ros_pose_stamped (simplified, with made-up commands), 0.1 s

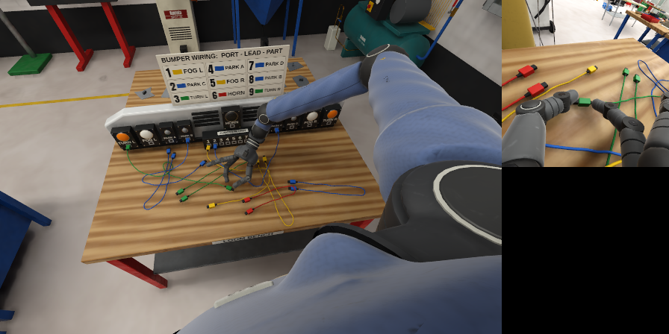R 644 -250 915, -31 76 -58, 83 51 22, 76, tips 0 -24 176, 15 126 155, -15 23 178. Base. Head -30 53. Camera 122 -47 1753, 52 -30 -80, -51 -86 0
pose: {position: {x: 0.6443, y: -0.2503, z: 0.9148}, orientation: {x: -0.391, y: -0.797, z: -0.307, w: 0.343}}
gripper: {position: 0.0757}
thumb: {thumb_x: 0.0000, thumb_y: -0.0237, thumb_z: 0.1762}
index: {index_x: 0.0152, index_y: 0.1264, index_z: 0.1551}
middle: {middle_x: -0.0152, middle_y: 0.0225, middle_z: 0.1781}
base: {forward: 0.0000, left: 0.0000, turn_left: 0.000}
head: {pan: -0.532, tilt: 0.918}

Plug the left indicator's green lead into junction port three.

pose: {position: {x: 0.6444, y: -0.2499, z: 0.9151}, orientation: {x: -0.391, y: -0.797, z: -0.307, w: 0.343}}
gripper: {position: 0.0784}
thumb: {thumb_x: 0.0000, thumb_y: -0.0288, thumb_z: 0.1762}
index: {index_x: 0.0152, index_y: 0.1263, index_z: 0.1552}
middle: {middle_x: -0.0152, middle_y: 0.0275, middle_z: 0.1781}
base: {forward: 0.0000, left: 0.0001, turn_left: 0.000}
